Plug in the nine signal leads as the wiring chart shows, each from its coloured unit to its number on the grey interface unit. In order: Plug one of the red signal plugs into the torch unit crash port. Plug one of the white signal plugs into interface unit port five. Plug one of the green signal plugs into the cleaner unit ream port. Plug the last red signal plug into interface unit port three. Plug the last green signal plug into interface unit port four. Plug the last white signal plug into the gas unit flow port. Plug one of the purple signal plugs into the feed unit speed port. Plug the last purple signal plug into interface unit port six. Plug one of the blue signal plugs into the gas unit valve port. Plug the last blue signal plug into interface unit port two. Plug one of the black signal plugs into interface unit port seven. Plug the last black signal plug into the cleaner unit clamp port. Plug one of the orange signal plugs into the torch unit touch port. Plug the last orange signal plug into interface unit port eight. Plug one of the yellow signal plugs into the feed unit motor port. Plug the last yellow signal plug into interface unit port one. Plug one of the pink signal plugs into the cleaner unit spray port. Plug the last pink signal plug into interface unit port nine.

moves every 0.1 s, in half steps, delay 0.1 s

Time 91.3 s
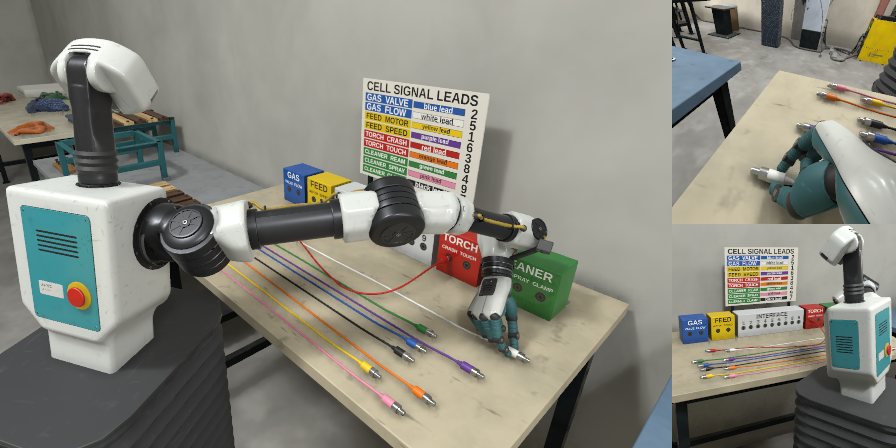C524 R582641423534586463426500432003t516534623i516560624m507545563r490543556l478542551e519571427

R496456501
R494438500
R492432499
R490426505500494500500
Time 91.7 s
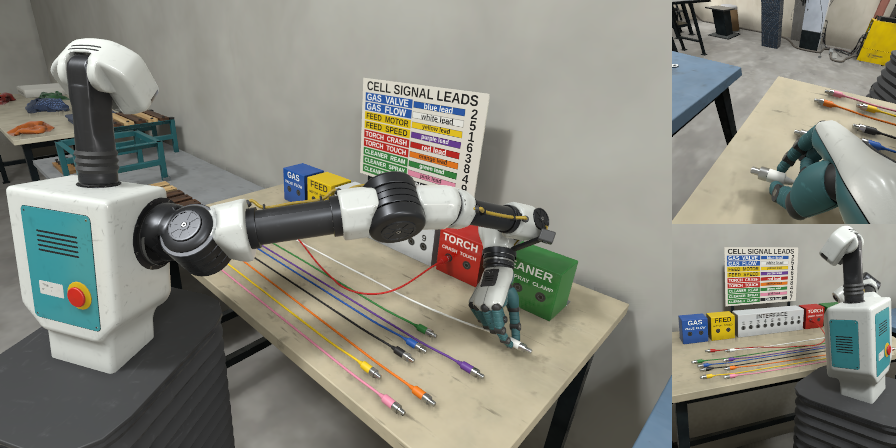C524 R582632423534587463426500432003t516534623i516560624m507545563r490543556l478542551e519566424

R486424514499482504500t502509498i501491498
R479434535499462508500t502511497i501489497
R473448556500444511500t502513496i502487496
R470464572502436511500t502515495i503485495
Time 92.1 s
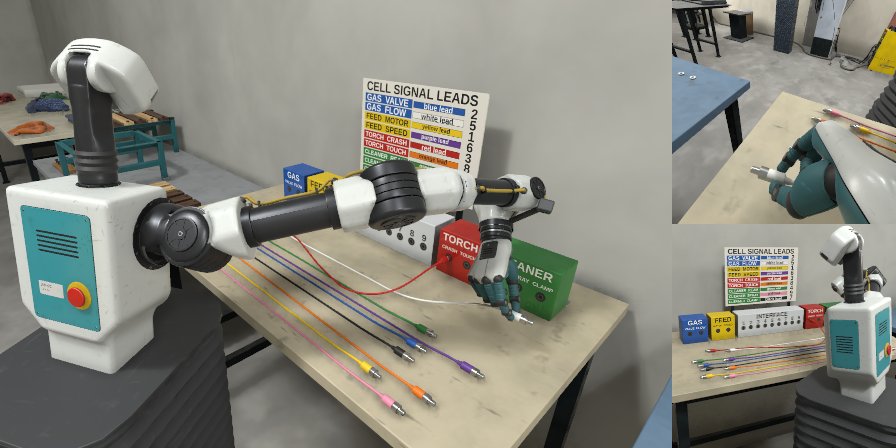C524 R580619429537588470440498420003t516535624i516560625m507544563r490543556l478542551e517558418

R466474577501434509500t502517494i503483494
R464482576502432505500t502518493i503483493
R461488577504432501500t502519493i503481492
R456492580504432499500
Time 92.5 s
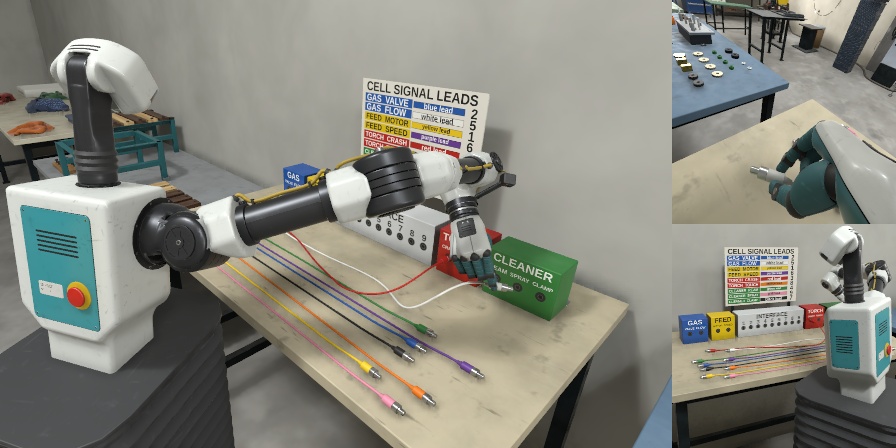C524 R574615446542590490484497401002t517535624i516559625m507544563r490543556l478542551e515553413

R448496583506432496500t502516494i502484494
R442500583506432494500t502518493i501482493
R439506580507434492500t502519493
R446510568507446492500t502517494i502483494
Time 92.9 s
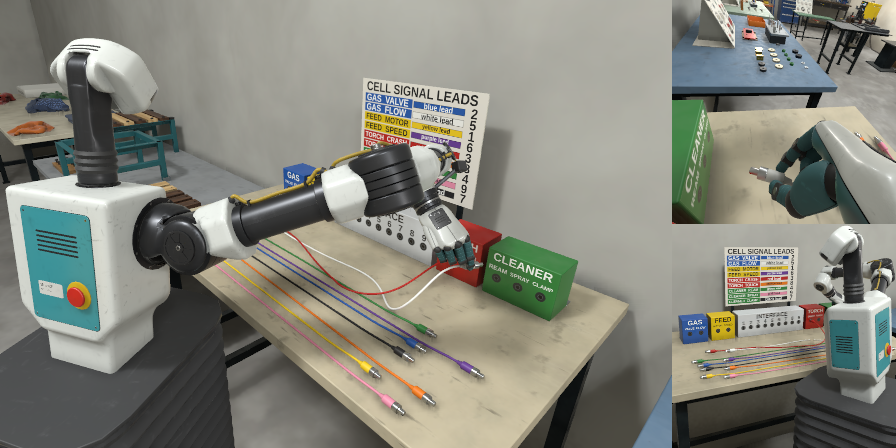C524 R563615464543589514532499405002t517535624i516559625m507544563r490543556l478542551e514551409

R456514550505460493500t502515495i503485495
R475508527503478497500t502517494i503483493
R488500509503492499500t502515495i503485494
Rt501508498i501491497
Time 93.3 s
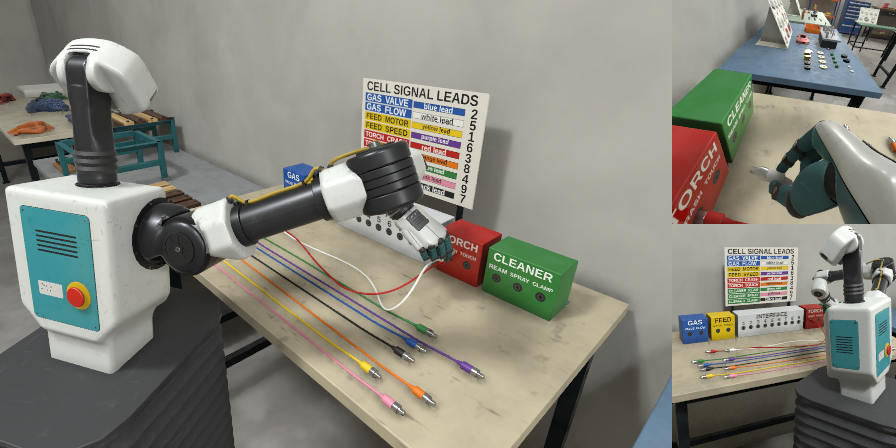C524 R556618473542587527554500416002t517535624i516559625m507544563r490543556l478542551e513551409

Rt501508498i501493498
hold
hold
R498498499
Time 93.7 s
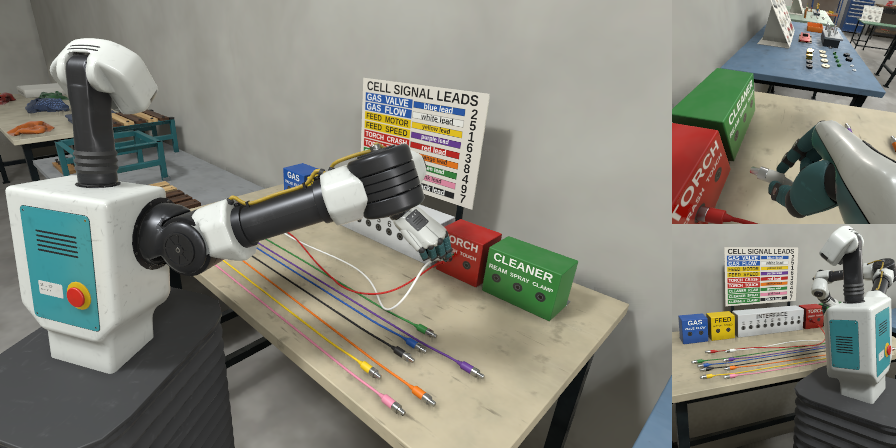C524 R556618473542587527554501416003t517534624i516560625m507544563r490543556l478542551e514551409

R502498501
hold
hold
hold
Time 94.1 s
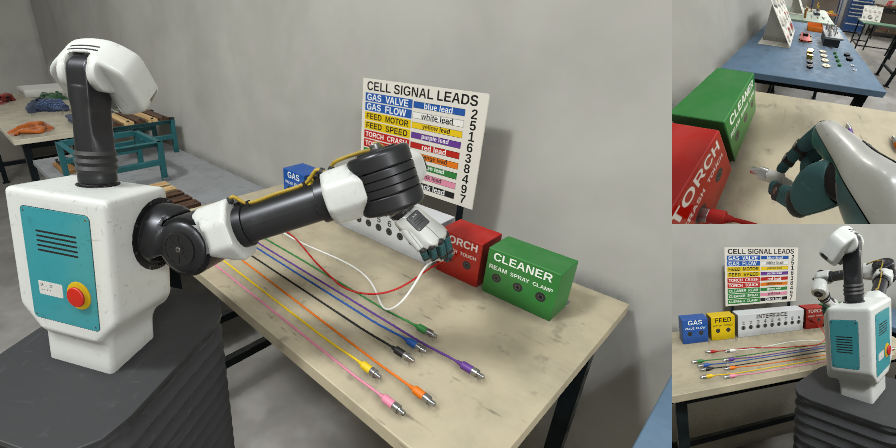C524 R557618474542587527554501416003t517535624i516560625m507544563r490543556l478542551e514551409

hold
B501504503
B505514510
B511528519
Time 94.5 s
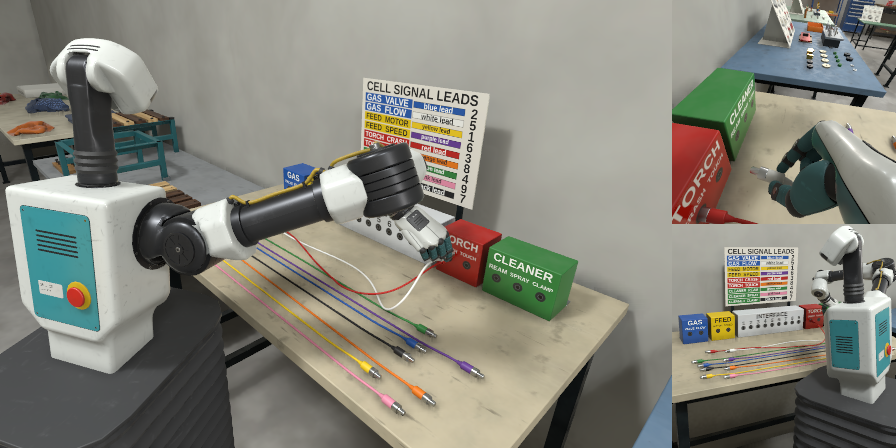C524 R556618475541587528554501416003t517535624i516560625m507544563r490543556l478542551e512550412

B516541528
B519551534
R494496506 B520555537
B520554537
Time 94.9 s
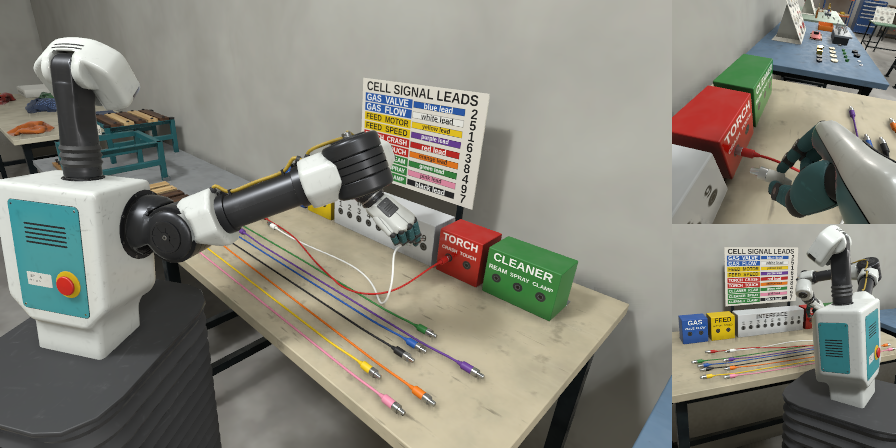C524 R535618500539587531561500421003t517535624i516560625m507544563r490543556l478542551e495550436

R503498497500500500500 B518548533
B514537526
B508522515
R505500491
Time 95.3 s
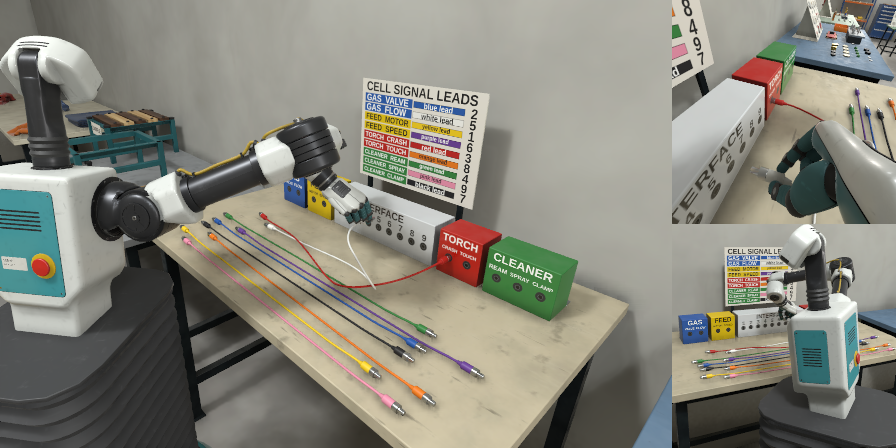C524 R511617525537587534568500427003t517535624i516560625m507544563r490543556l478542551e480551454

hold
hold
hold
hold
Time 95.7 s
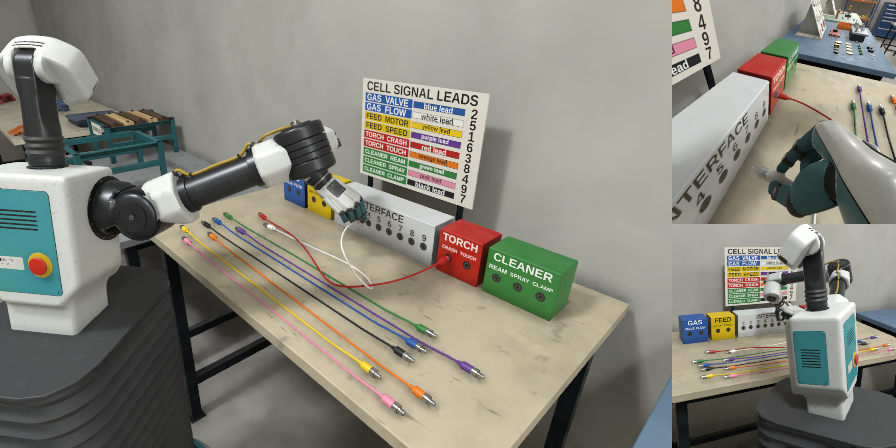C524 R512618525536587534568501427003t517535624i516560625m507544563r490543556l478542551e480551454

hold
hold
hold
hold
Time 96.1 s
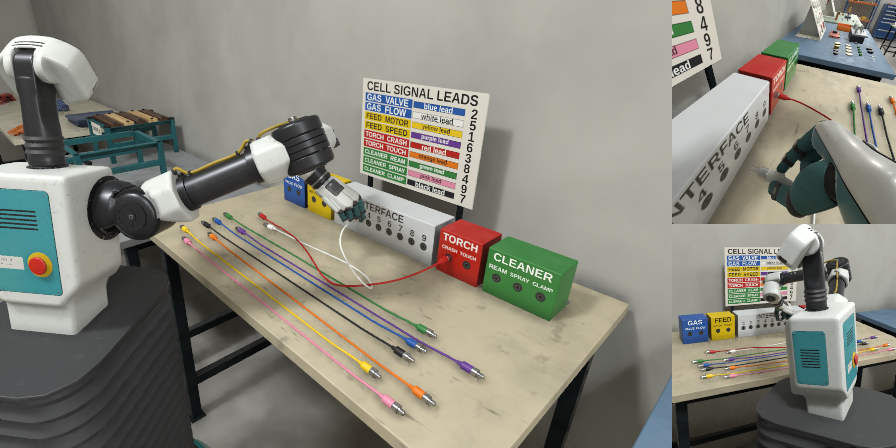C524 R511618525536587534568500427003t517535624i516560625m507544563r490543556l478542551e480550454

hold
R497498501
R502516505
R511534510500502500500
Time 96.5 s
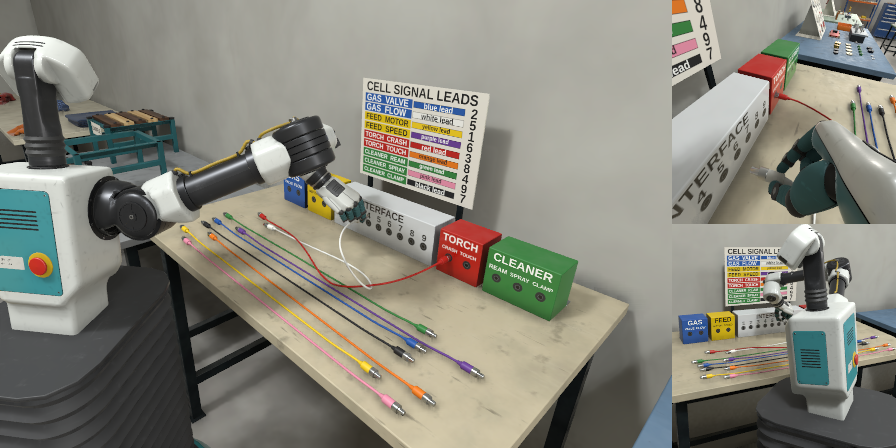C524 R511618525536587534568500427003t517535624i516560625m507544563r490543556l478542551e480550455

R515548516502504501500
R517548519t500509497i501491497
R517538519t501511496i502489496
R518524519t501514495i502487495
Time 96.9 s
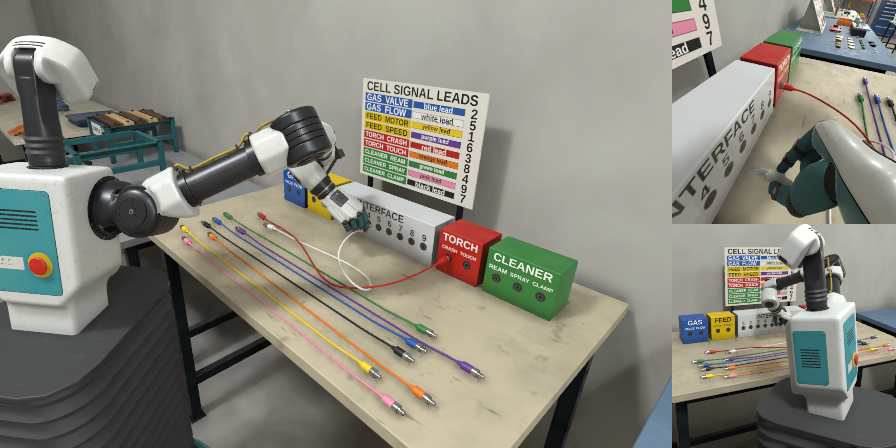C524 R515628529537587534567501426003t516535624i516560625m507544563r490543556l478542551e477547465

R512508513t502515494i503485494
R503500503t501513496i502487496
Rt501511497i502489497
Rt501507498i501492498
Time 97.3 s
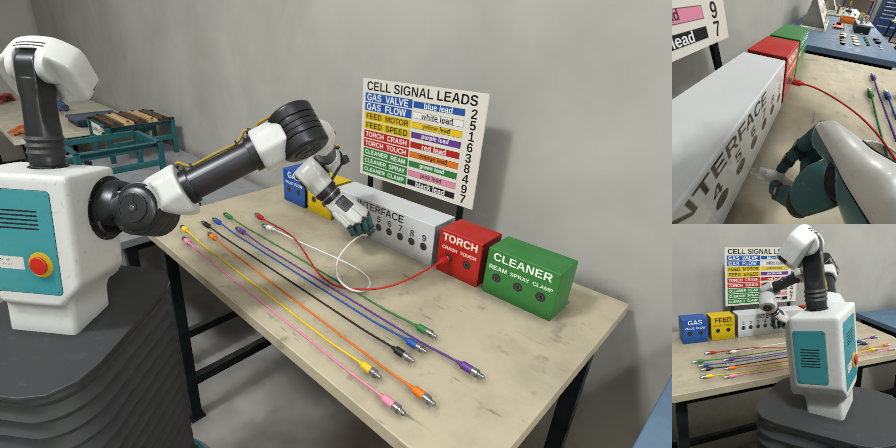C524 R517631531537587534567501426002t516535624i516559625m507544563r490543556l478542551e476547469

Rt500507498i501492497
hold
R500494500
R505492504
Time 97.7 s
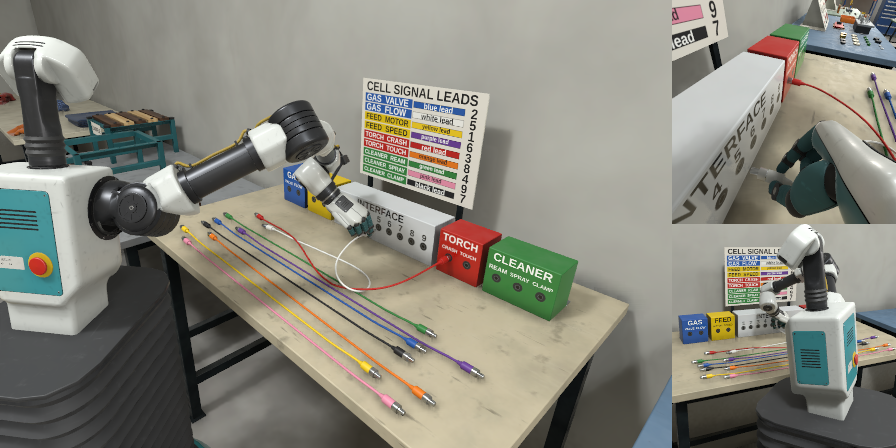C524 R517631531537587534567501426003t516535624i516559625m507544563r490543556l478542551e476547469

R508490507501500498500
R507492509
R504494506
R501494503
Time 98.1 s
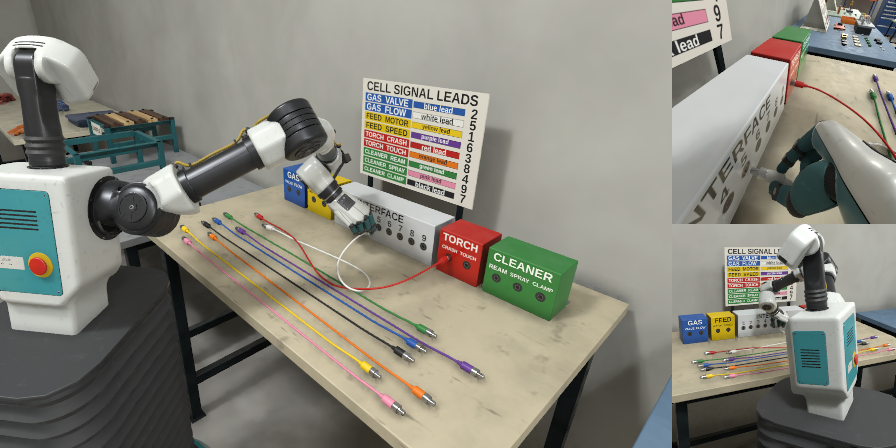C524 R519630533537586534567500426003t516535624i516559625m507544563r490543556l478542551e475546471

R499496502500500500500
R501496503
R501496503
R502496501
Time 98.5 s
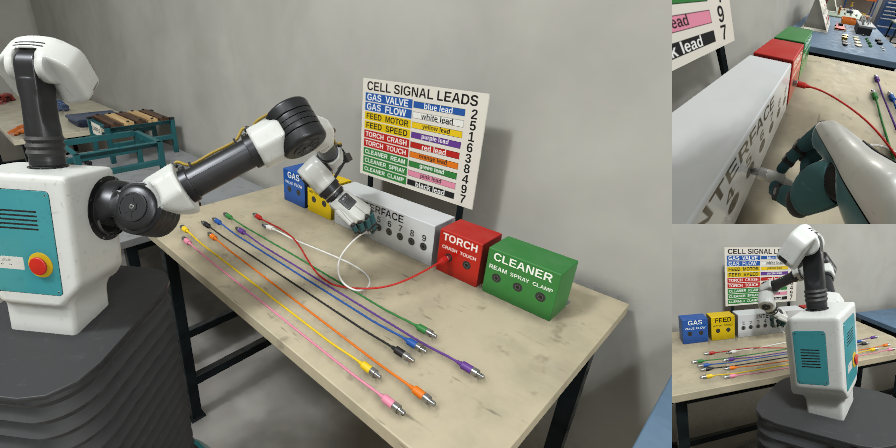C524 R520630534537586534567500426003t516535624i516559625m507544563r490543556l478542551e475546472

R502496501
Rt501509498
hold
hold
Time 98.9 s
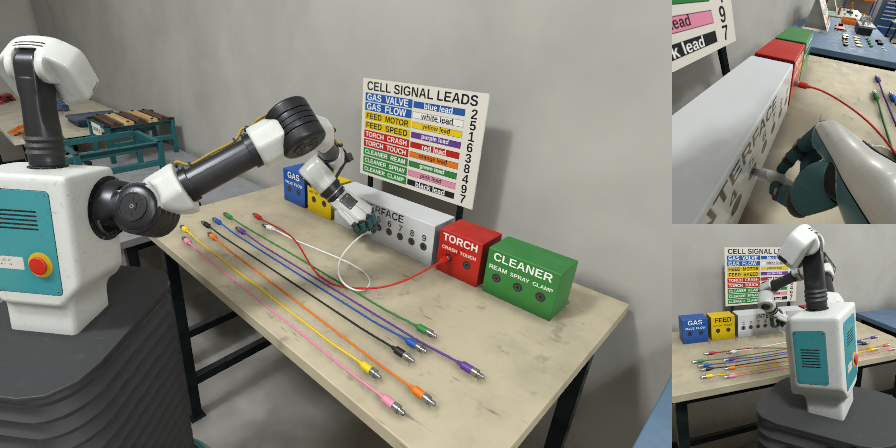C524 R520630534537586534567500426002t515535624i516559625m507544563r490543556l478542551e474546472

hold
R497494503500508500500t503511496i502490496r499500500
R493496508500512500500t503517494i503483494
R497498508t504522491i504479491
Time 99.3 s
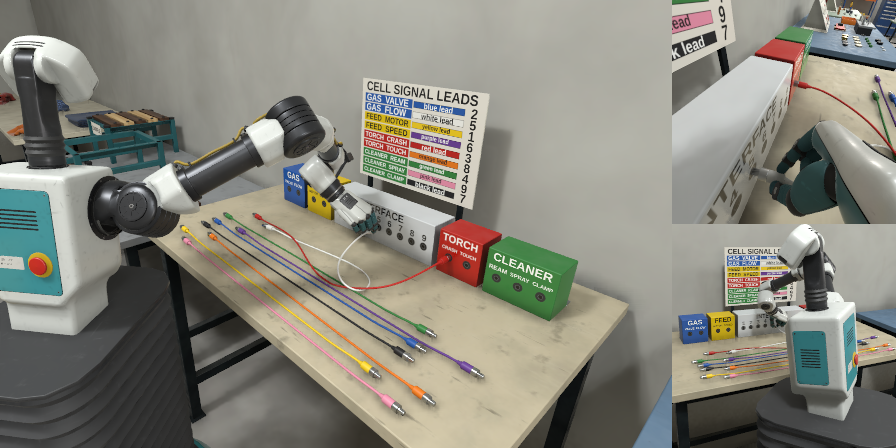C524 R520630535538586533564500424002t516535624i516559625m507544563r490543556l478542551e473544476

R504500501500500500500t504526489i505475489
R510500497500494500500t504528486i505472485
R508498495t501516492i502484492
R503496499500504500500t498495502i499506502m499499511r500498510l501497509
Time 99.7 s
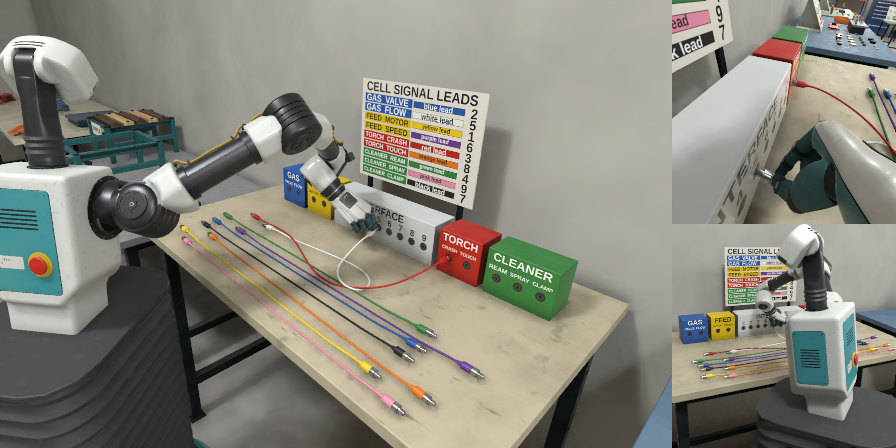C524 R521631535538586533565500424000t517543622i517552622m507544563r490543556l478542551e473545475

R498496506500512500500t499499501i500502501m499499510r500498509l501497507
R494496511500518500500t500501501i500501501m499500507r500499506l501499505
R495494509500516500500t499501502i499501502m500501504r500500503l500500502
R499492504500506500500i499505502m500500502
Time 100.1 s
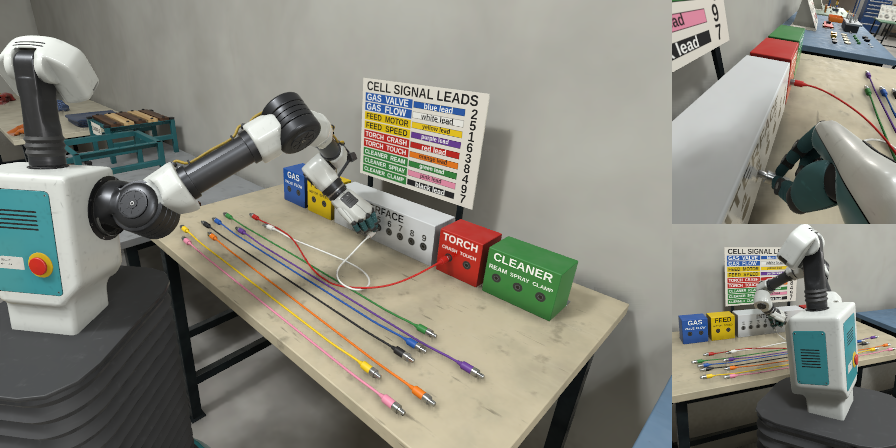C524 R521631537541587529558500418000t516542623i517555624m506544572r490541564l479539558e470544482

R503492497501496498500t499502501i499505501
R502494494501494498500t502515494i503484494m500500499r500500499l501500500
R499494496500496500500t504530484i506467484m500500497r500500497l501501498
Rt506539473i509459473
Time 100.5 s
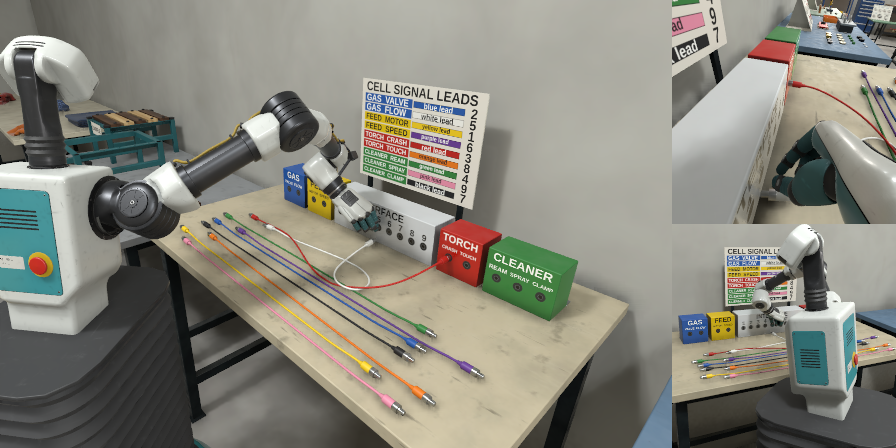C524 R522630537541586530558500419000t515545624i517555625m506544573r490541565l479539559e471544481

R498496499t506538474m500500497r500500497l501500497
Rm500500497r500500497l500500498
Rt509535477m500500497l500500498
Rt510531480i508464476
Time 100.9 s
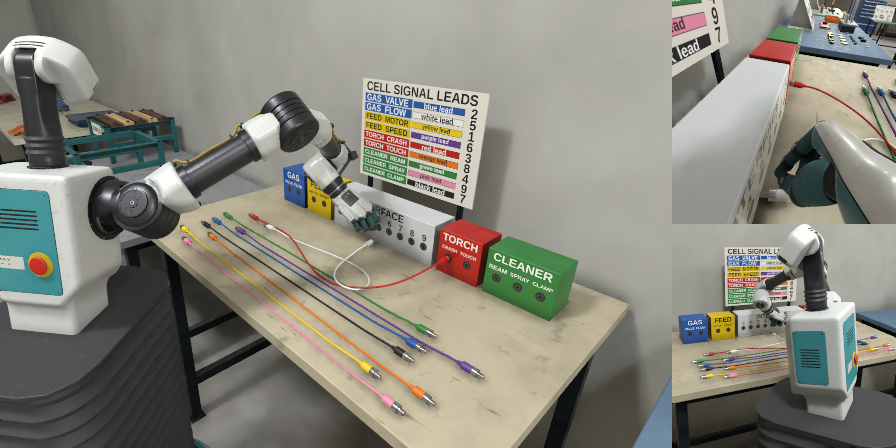C524 R522630537541586529559500419000t510549621i517553624m506544569r490540561l479540555e471544481

R497494497t507516491i504478488m500500501r500500501l501500501
R495492496t505491501i500500498m500499504r500501503l500500502
Rt504480503i498512501r500500504
R498496495500498500500m500499503l500500502
R497502490500492500500m500500502r500500502l500500502
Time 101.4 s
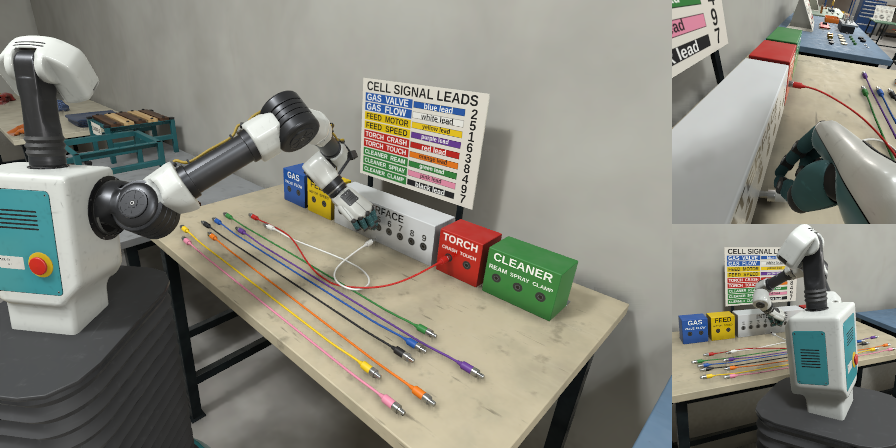C524 R522629536541586529559500419000t515536623i516558624m506543572r490541564l478540557e471544480

R496508488500486500500m500501502r500500502
R494508487502484501500
R495506490502486501500i500501500l500500501
R496500494501492498500
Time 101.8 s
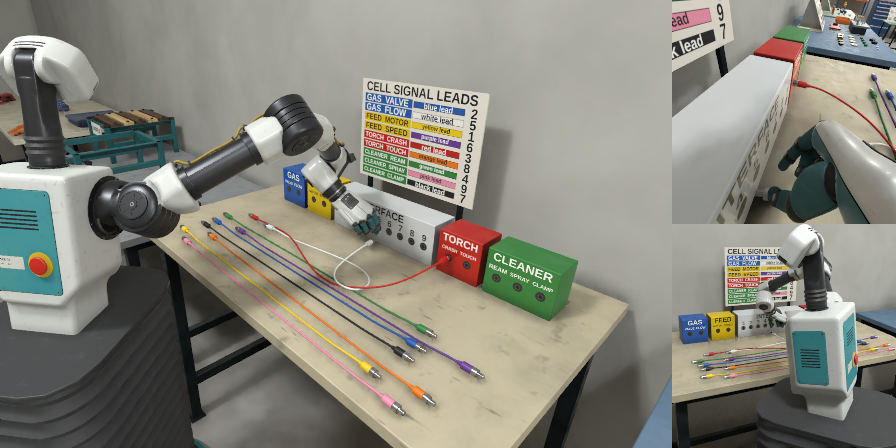C524 R521631535537586534566501425012t515528624i515565625m506544574r490541566l478540559e474546473

hold
R496496499
hold
hold
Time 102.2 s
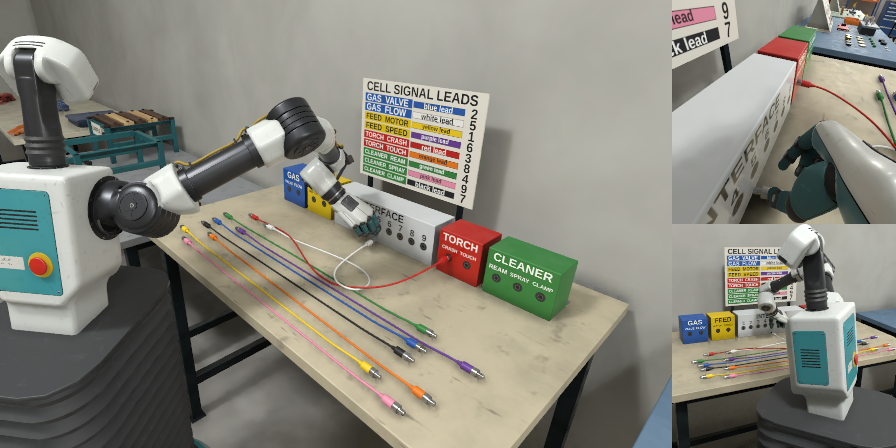C524 R521632535537586534568500426012t515528624i515566625m506544575r490541566l478540559e475546473

hold
R492480493
R484464486
R476454478
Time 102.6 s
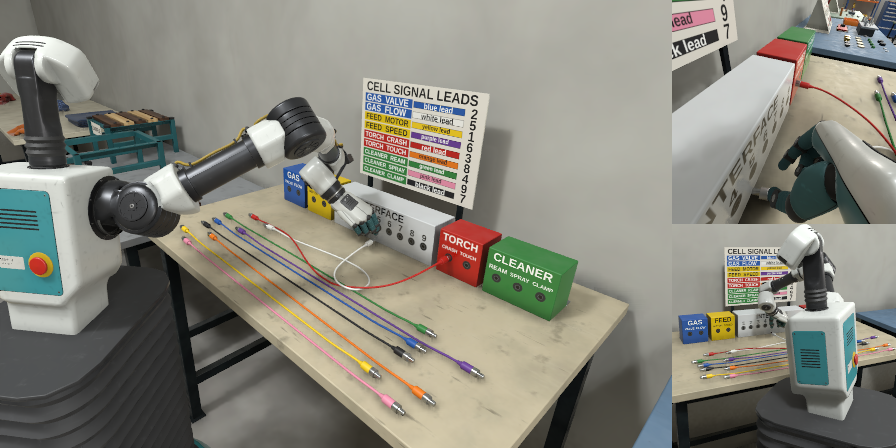C524 R520629533537586534568500426012t515528624i515566625m506544575r490541566l478540559e475546470

R470454470
R469458469
R471466475
R482480485
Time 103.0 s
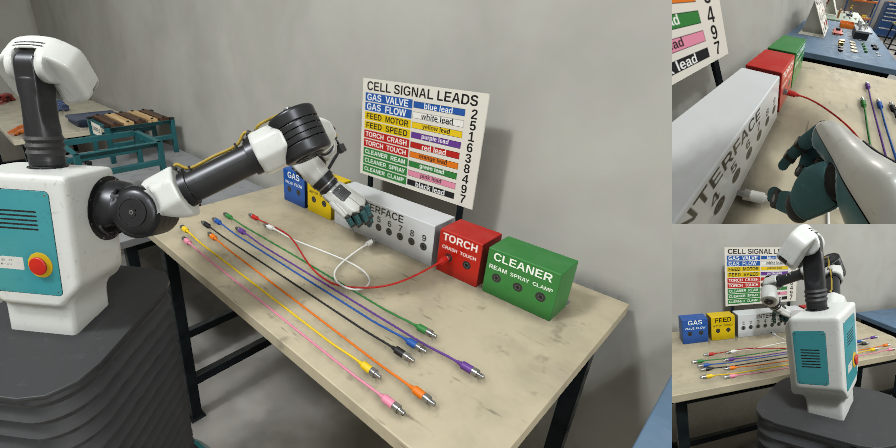C524 R514621528537586535568500427012t515528624i515566625m506544575r490541566l478540559e478547460

hold
hold
hold
hold
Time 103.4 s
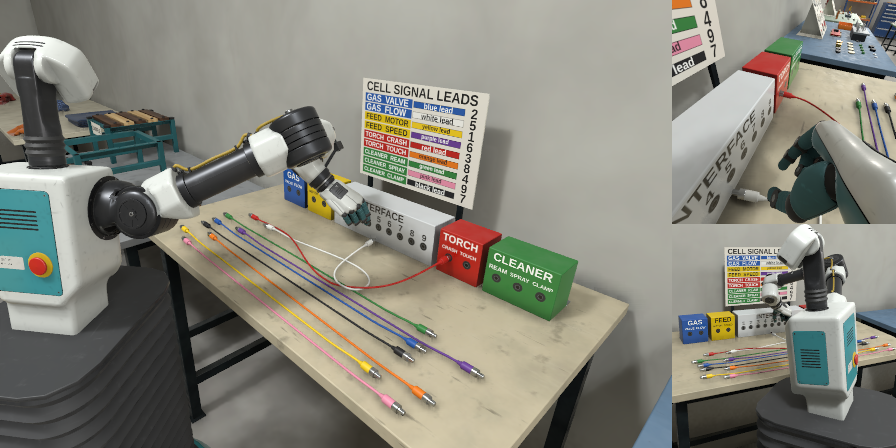C524 R514620528537586534568500426012t515528624i515566625m506544575r490541566l478540559e478547459

B497502500
B489509500
B480515500
B479516500
B487509500
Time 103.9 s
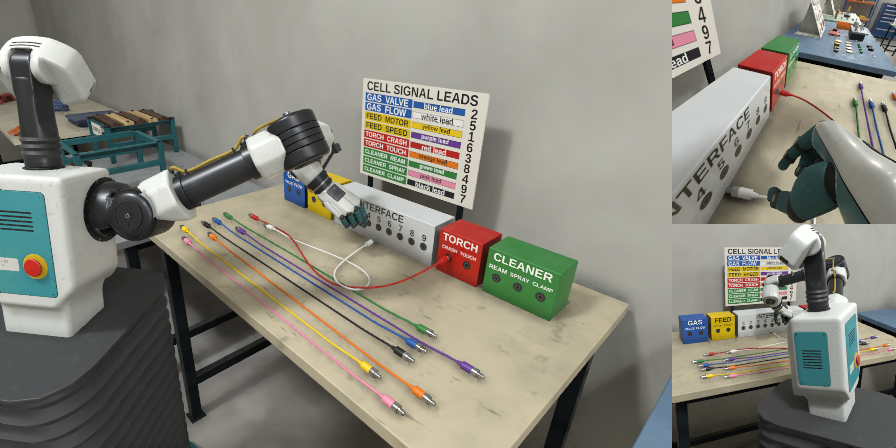C524 R509621523537586534568500426012t515528624i515566625m506544575r490541566l478540559e473547452

hold
hold
hold
hold
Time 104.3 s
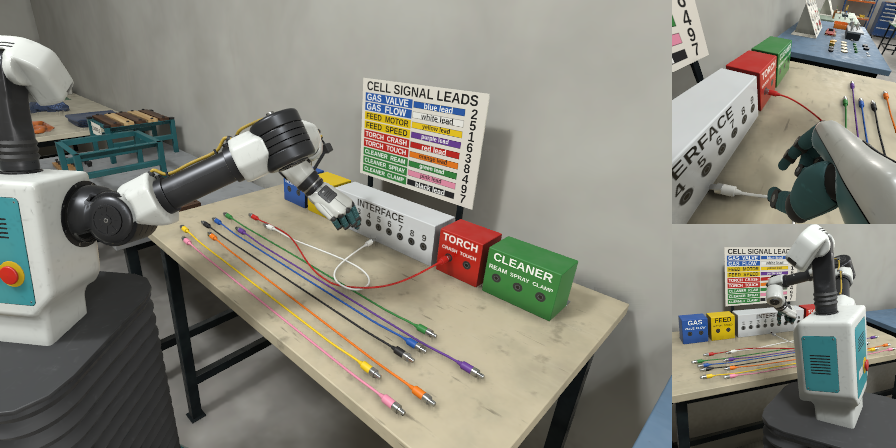C524 R508621521537586534568500426012t515528624i515566625m506544575r490541566l478540559e472548452

hold
hold
hold
hold
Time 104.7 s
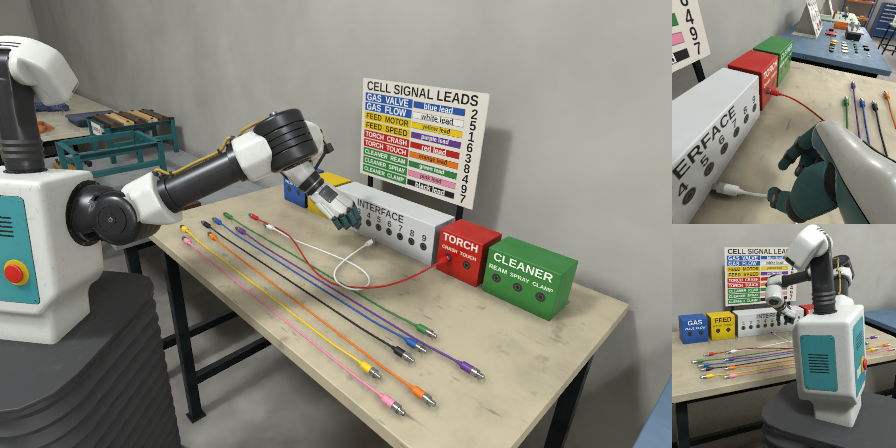C524 R507620521537586534568500426012t515528624i515566625m506544575r490541566l478540559e472547452

hold
hold
R503498514500490500500
R511502529500480500500
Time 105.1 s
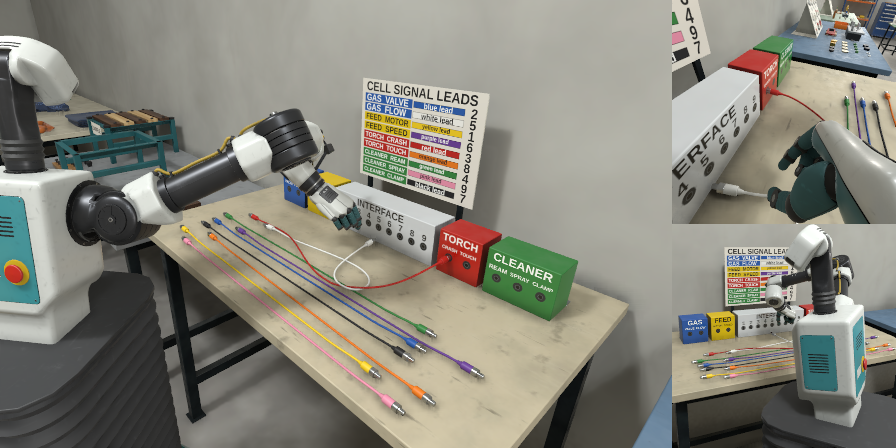C524 R507621521537586534568500427012t515528624i515566625m506544575r490541566l478540559e472547452

R514504537500478500500
R514502533500480500500
R508500520
hold
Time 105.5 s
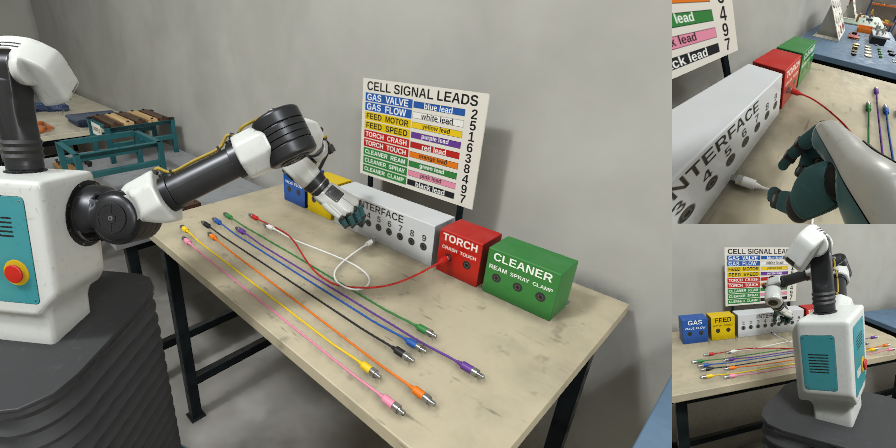C524 R510622528531587539578500437012t515528624i515566625m506544575r490541566l478540559e471546455

R498496499502498501500
hold
hold
R496496499
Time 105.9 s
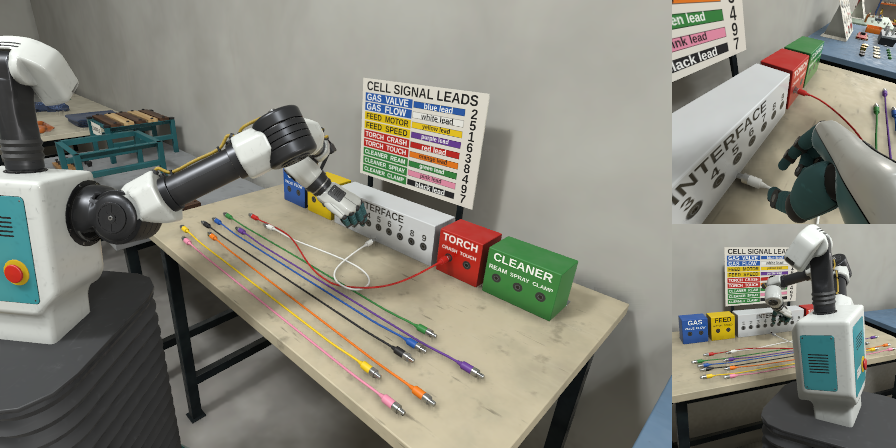C524 R511622529531586540579501438012t515528624i515566625m506544575r490541566l478540559e471546455

hold
hold
R497496497
hold
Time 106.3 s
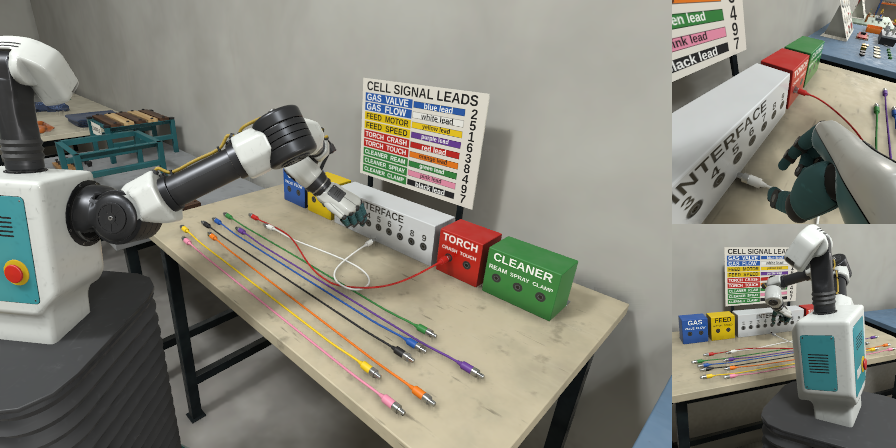C524 R510622529531586540579501438012t515528624i515566625m506544575r490541566l478540559e471546455

hold
hold
R512514509500502500500
R525532518
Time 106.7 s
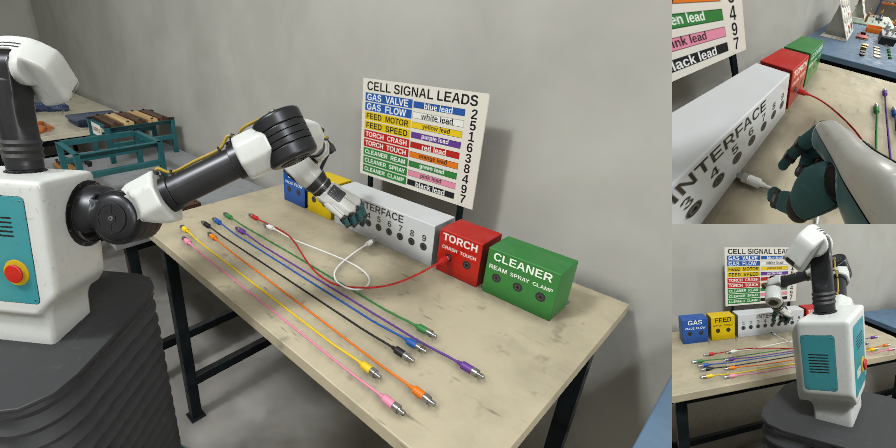C524 R511623529531586540578501438012t515528624i515566625m506544575r490541566l478540559e471546456

R537546526
R537550526500502500500
R526546516
R513540505
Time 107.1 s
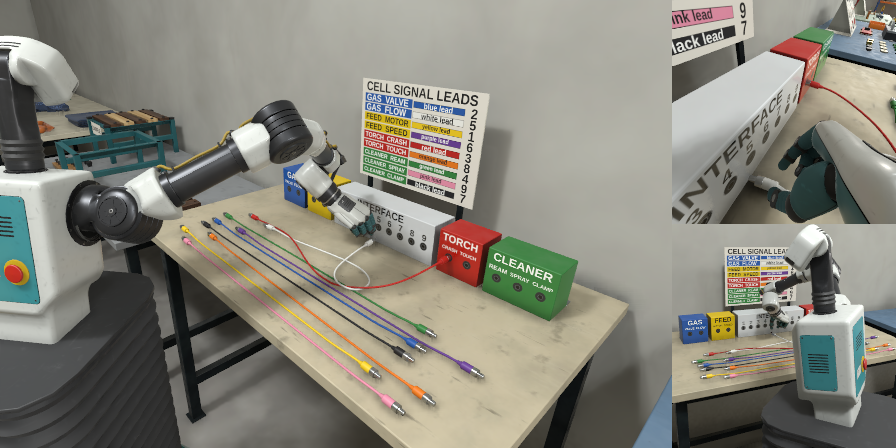C524 R518634534531587539577500437012t515528624i515566625m506544575r490541566l478540559e468547469

R504530499
R499524497
R496518499
R499516497
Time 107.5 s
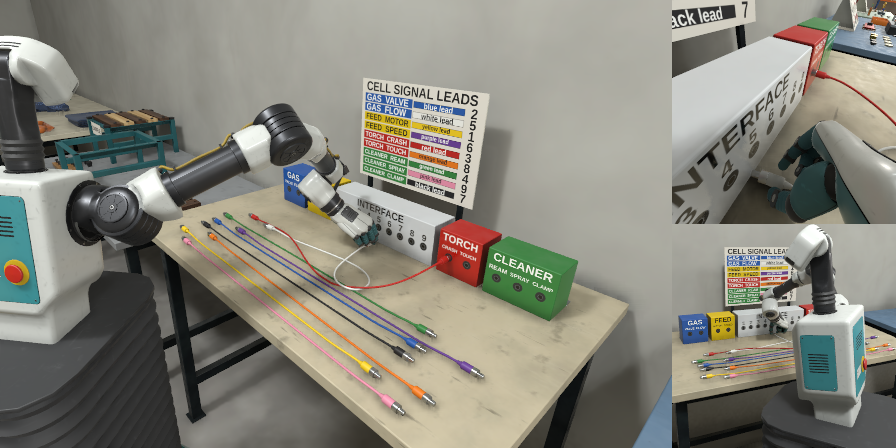C524 R519640534531587539578501437012t515528624i515566625m506544575r490541566l478540559e468549472

hold
R499500497
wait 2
Rt499505500i500495500
hold
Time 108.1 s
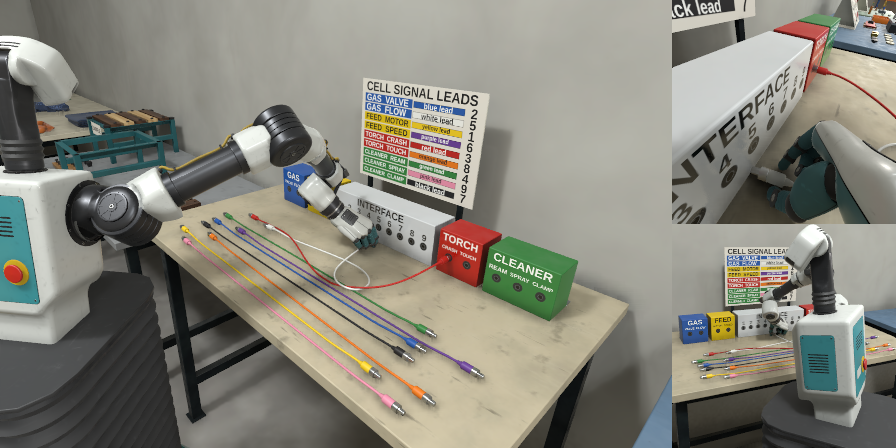C524 R519641535531586539578501437012t515528624i515566625m506544575r490541566l478540559e468550473

Rt499506500i500495500
Rt499506500i500494500
Rt499506500i501495500
Rt499504499i500496499
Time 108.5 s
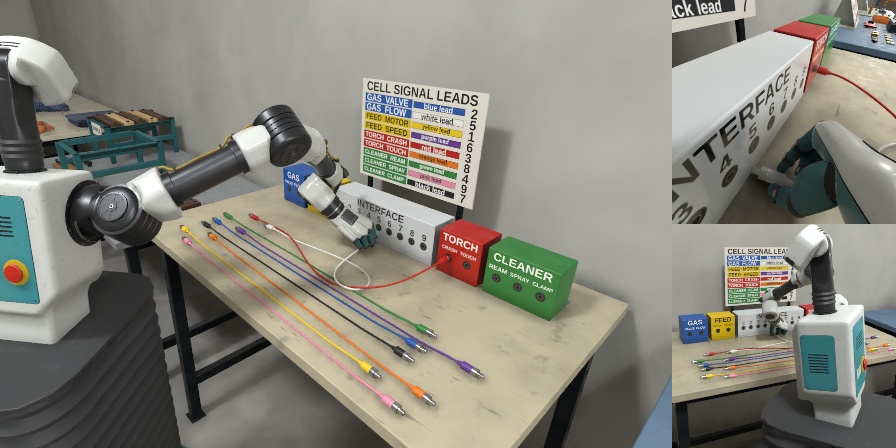C524 R519641535531586539578501437005t516532625i515560626m506544575r490541566l478540559e468550473

Rt500512496i502489496m500500497r500500498l501500498
Rt501520492i503482492r500500497
Rt502523491i504480491m500500497l501500497
Rt501524491i504479491m500500497r500500497
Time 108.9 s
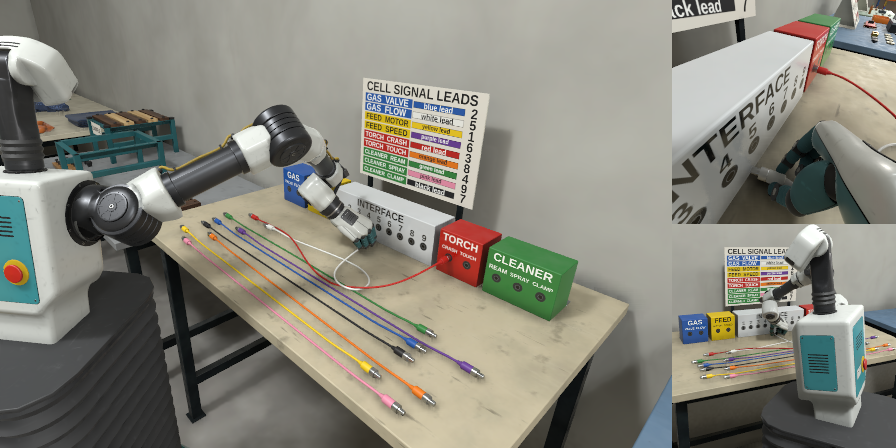C524 R519641535531586539578501437003t516534625i516558625m506544572r490541564l479540558e468550473

Rt501523492m500500497r500500497l501500498
R499494497m500500497l500500498
Rm500500497r500500497l500500498
R499494497t503521492m500500497l500500498
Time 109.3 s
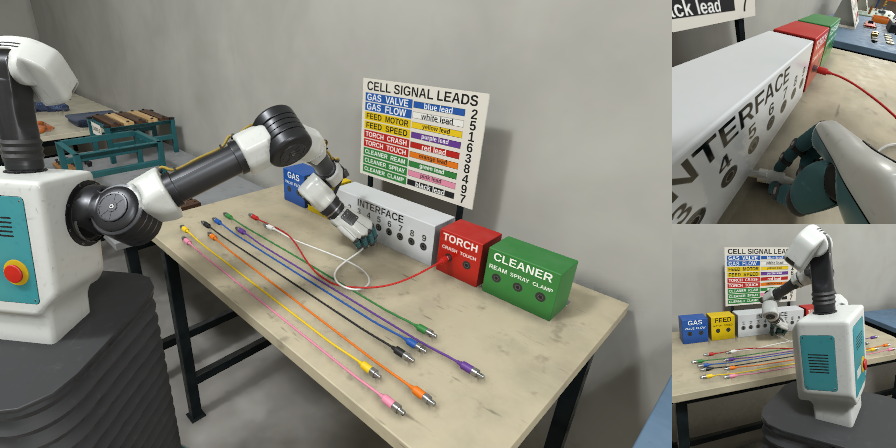C524 R519641535531587539578501437002t515535625i520558625m506544569r490540561l479540555e468550473

Rt504516494i499484494m500500497r500501497l500501498
Rt505513496i498488496m500500497r500501497l500501498
Rt505510497i498490497m500500497l500501498
Rr500501498l500501498
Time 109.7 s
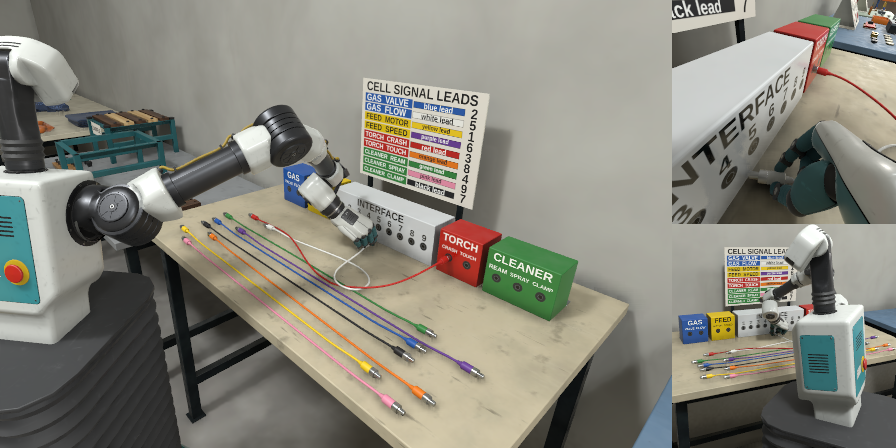C524 R520641534531587539578501437003t516534625i517559626m506544565r490541558l478541553e468550473

Rm500501498
Rt502511497l500501499
Rt501511497r499501499
R501494498
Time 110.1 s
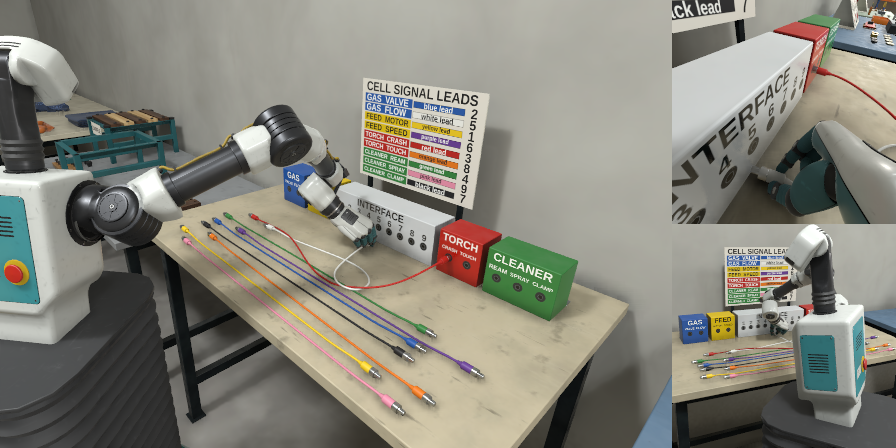C524 R519641534531587539578501437004t517534625i516559626m506545563r490542556l478542551e468550473

hold
hold
hold
hold
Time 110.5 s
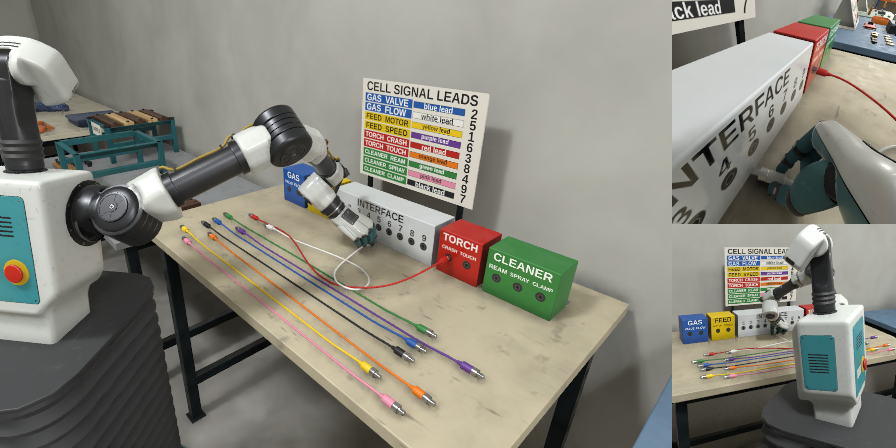C524 R520641534531587539578501437004t516534625i516559626m506545563r490542556l478542551e468550473

R494490494
R488482487t503512496r500501500
R485462484t502511497
R483444483
R482432485
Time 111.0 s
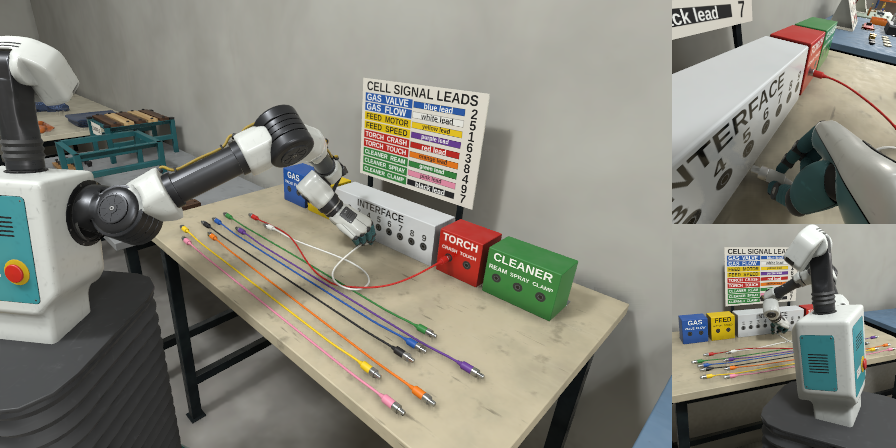C524 R518636532531586539578501437004t517534625i516559626m506545563r490543556l478542551e469548466

R482428485t501512496i502489496
R485422484499506497500t501514495i502486495
R485424482499512497500t501516494i502484494
R482458479500518500500t501518493i503482493
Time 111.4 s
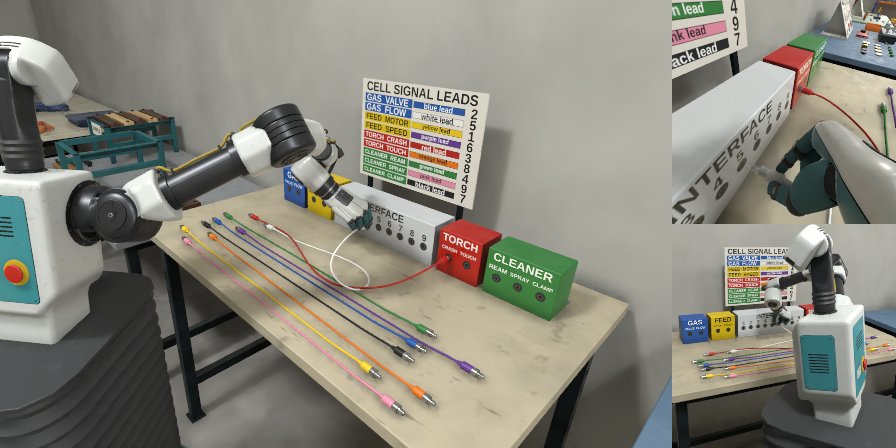C524 R515622529533586538576500435003t517534625i516559626m506545563r490543556l478542551e470545457

R484504479500520500500t501520493i503481492
R498542493500516500500t501522492i504478491
R513556511t501516495i503485494
R520548520t500510497i501490497
